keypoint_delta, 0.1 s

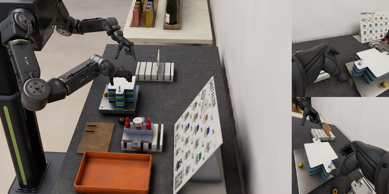R -130 896 1475, -4 94 33, 84 -14 52, 58, tips 13 4 104, 18 75 105, 3 75 105, -10 75 102, -24 77 91. L -113 918 1732, -6 77 -64, -100 0 9, 59, tips 12 10 103, 13 -87 105, 5 -36 63, -8 -34 56, -18 -32 50. Base. Camera 1882, -1 56 83, 100 1 0

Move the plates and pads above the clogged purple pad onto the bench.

R501505479493482558517479527t500500500i500500500m500501500l500501500 L500500500495500500504500499t500499500i501497499m500499500r500500499l500500500 B500500500
